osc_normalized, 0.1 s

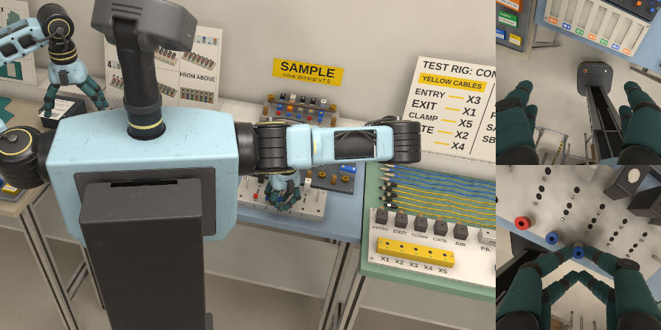R 282 -328 43, 0 0 -100, 18 -98 0, 9, tips 18 -12 131, 19 13 131, -19 6 129, -19 -6 129. L 362 204 341, 0 0 -100, 0 -100 0, 112, tips 19 66 131, 19 -66 131, -19 -66 131, -19 66 131. Base. Camera -620 -89 992, 75 -11 -66, -11 -99 4

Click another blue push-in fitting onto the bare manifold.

[0.001, 0.000, -0.019, 0.000, 0.000, 0.000, 1.00, 0.000, 0.000, 0.000, 0.000, 0.000, 0.000, 0.000, 0.000, 0.000, 0.000, 0.000, 0.000, 0.000, 0.000, 0.000, 0.000, 0.000, 0.000, -1.00, 0.000, 0.000, 0.000, 0.000, 0.000, 0.000, 0.000, 0.000, 0.000, 0.000, 0.000, 0.000, 0.000, 0.000, 0.000]
